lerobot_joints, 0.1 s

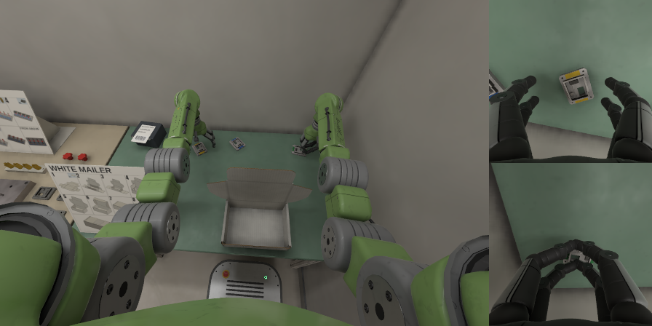R joints 6 35 36 22 38 -114 -59, 657 -260 926, 1 0 -100, -1 100 0, 0, tips 19 1 143, 18 9 148, -18 10 149, -18 3 142. L joints 6 38 31 23 37 -112 -45, 659 260 913, 0 0 -100, -25 97 0, 106, tips 19 61 147, 18 -61 147, -18 -61 147, -18 61 147. Torso joints 765. Base. Head 4 56. Camera 107 5 1599, 55 4 -83, 7 -100 0
{"right_j1.pos": 6.3, "right_j2.pos": 35.4, "right_j3.pos": 36.3, "right_j4.pos": 22.1, "right_j5.pos": 37.8, "right_j6.pos": -114.1, "right_j7.pos": -59.1, "right_grip.pos": 0, "right_thumb_x.pos": 19.0, "right_thumb_y.pos": 1.3, "right_thumb_z.pos": 142.7, "right_index_x.pos": 18.4, "right_index_y.pos": 9.1, "right_index_z.pos": 147.8, "right_middle_x.pos": -18.4, "right_middle_y.pos": 10.4, "right_middle_z.pos": 148.6, "right_ring_x.pos": -18.4, "right_ring_y.pos": 2.6, "right_ring_z.pos": 142.3, "left_j1.pos": 6.2, "left_j2.pos": 38.0, "left_j3.pos": 31.0, "left_j4.pos": 23.0, "left_j5.pos": 37.0, "left_j6.pos": -112.5, "left_j7.pos": -44.7, "left_grip.pos": 84, "left_thumb_x.pos": 18.9, "left_thumb_y.pos": 60.7, "left_thumb_z.pos": 146.8, "left_index_x.pos": 18.4, "left_index_y.pos": -61.0, "left_index_z.pos": 147.2, "left_middle_x.pos": -18.4, "left_middle_y.pos": -61.2, "left_middle_z.pos": 147.0, "left_ring_x.pos": -18.4, "left_ring_y.pos": 61.1, "left_ring_z.pos": 147.0, "t1.pos": 764.9, "forward.pos": 0.0, "left.pos": 0.0, "turn_left.pos": 0.0, "pan.pos": 4.0, "tilt.pos": 56.1}

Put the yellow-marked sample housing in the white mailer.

{"right_j1.pos": 6.3, "right_j2.pos": 35.3, "right_j3.pos": 36.4, "right_j4.pos": 22.1, "right_j5.pos": 37.9, "right_j6.pos": -114.1, "right_j7.pos": -59.1, "right_grip.pos": 0, "right_thumb_x.pos": 18.9, "right_thumb_y.pos": 18.7, "right_thumb_z.pos": 131.7, "right_index_x.pos": 18.4, "right_index_y.pos": -31.1, "right_index_z.pos": 120.0, "right_middle_x.pos": -18.4, "right_middle_y.pos": -31.3, "right_middle_z.pos": 119.9, "right_ring_x.pos": -18.4, "right_ring_y.pos": 29.1, "right_ring_z.pos": 123.7, "left_j1.pos": 6.9, "left_j2.pos": 39.0, "left_j3.pos": 29.8, "left_j4.pos": 21.6, "left_j5.pos": 35.5, "left_j6.pos": -109.4, "left_j7.pos": -37.0, "left_grip.pos": 73, "left_thumb_x.pos": 18.9, "left_thumb_y.pos": 56.6, "left_thumb_z.pos": 146.0, "left_index_x.pos": 18.4, "left_index_y.pos": -51.0, "left_index_z.pos": 147.2, "left_middle_x.pos": -18.4, "left_middle_y.pos": -50.2, "left_middle_z.pos": 147.0, "left_ring_x.pos": -18.4, "left_ring_y.pos": 50.1, "left_ring_z.pos": 147.0, "t1.pos": 764.9, "forward.pos": 0.1, "left.pos": 0.0, "turn_left.pos": 0.0, "pan.pos": 3.9, "tilt.pos": 56.1}
